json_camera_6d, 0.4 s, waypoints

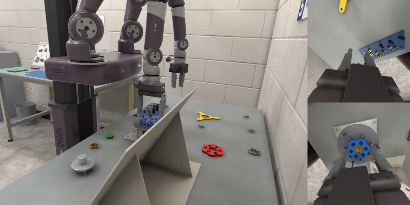R -12 39 844, -3 95 31, 92 15 -37, 86. L 133 -98 1177, -5 95 31, -87 10 -47, 40. Base. Camera 409, 4 -95 -31
{"right": {"position": [-0.012, 0.039, 0.844], "rotation": [0.397, -0.272, 0.877, 0.917, 0.154, -0.368], "gripper": 0.086}, "left": {"position": [0.133, -0.098, 1.177], "rotation": [0.482, 0.296, -0.825, -0.875, 0.104, -0.474], "gripper": 0.040}, "base": [0.000, 0.000, 0.000]}

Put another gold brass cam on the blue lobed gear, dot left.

{"right": {"position": [-0.012, -0.004, 0.830], "rotation": [0.397, -0.271, 0.877, 0.917, 0.156, -0.367], "gripper": 0.086}, "left": {"position": [0.132, -0.099, 1.176], "rotation": [0.482, 0.296, -0.825, -0.875, 0.105, -0.473], "gripper": 0.040}, "base": [0.000, 0.000, 0.000]}
